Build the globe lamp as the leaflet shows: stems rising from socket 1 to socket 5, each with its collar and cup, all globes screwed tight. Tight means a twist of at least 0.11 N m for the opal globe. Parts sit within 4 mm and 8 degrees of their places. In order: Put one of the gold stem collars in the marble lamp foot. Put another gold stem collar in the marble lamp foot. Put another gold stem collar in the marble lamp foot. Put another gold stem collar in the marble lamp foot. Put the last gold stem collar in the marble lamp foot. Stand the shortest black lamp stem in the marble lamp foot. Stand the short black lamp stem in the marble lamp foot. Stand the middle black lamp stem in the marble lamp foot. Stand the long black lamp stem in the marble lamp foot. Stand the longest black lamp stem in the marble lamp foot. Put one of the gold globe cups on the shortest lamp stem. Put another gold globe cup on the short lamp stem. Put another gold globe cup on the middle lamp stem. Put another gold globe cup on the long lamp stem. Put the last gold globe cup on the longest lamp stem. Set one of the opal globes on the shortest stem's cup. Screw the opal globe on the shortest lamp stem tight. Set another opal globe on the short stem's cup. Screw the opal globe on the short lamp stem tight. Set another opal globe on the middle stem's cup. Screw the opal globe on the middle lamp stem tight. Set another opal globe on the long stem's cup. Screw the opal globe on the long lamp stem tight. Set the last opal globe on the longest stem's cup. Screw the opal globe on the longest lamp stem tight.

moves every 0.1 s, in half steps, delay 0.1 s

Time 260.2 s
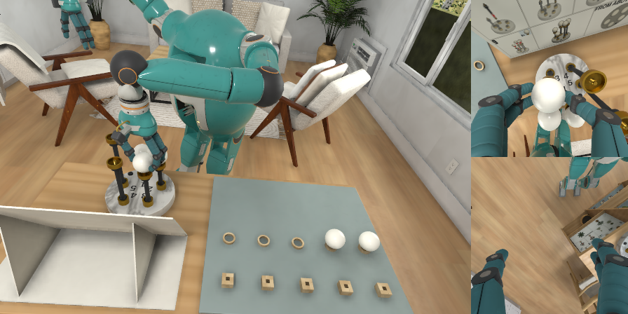C538 R369578501500600499580499440126t500425646i512574647m488574647e375521576 L452612384500600501409499542043t500529645i512469647m488470646e523565404

L501500499499604501500
L501500499499606501500
L500498500500604500500
L500500500500604500500
L500500500499604501500
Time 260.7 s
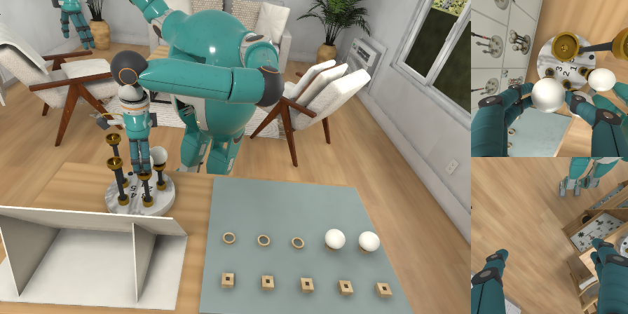C538 R369578501500600499580499440126t500425646i512574647m488574647e375522576 L453612384500600501477499597043t500529645i512469647m488470646e523565404

L500500500499606501500
L500500500499606501500
L500500500500604500500
L500500500500598500500
L500500500500560500500
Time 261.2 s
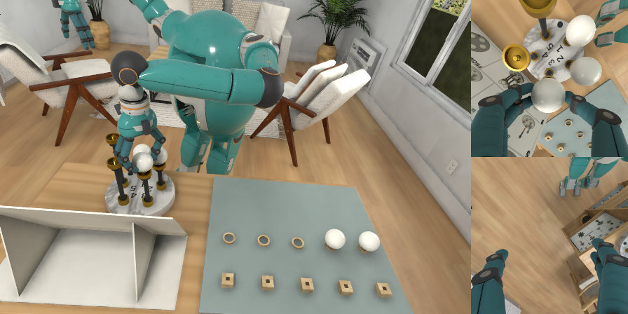C538 R369578501500600499580499440126t500425646i512574647m488574647e375522576 L453613384500600501577500564043t500529645i512469647m488470646e523566404

L500498500500520500500
hold
hold
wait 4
L500498500500498500500t500490497i500510498m500508498
L500498500500494500500t500499500i500501500m500501500
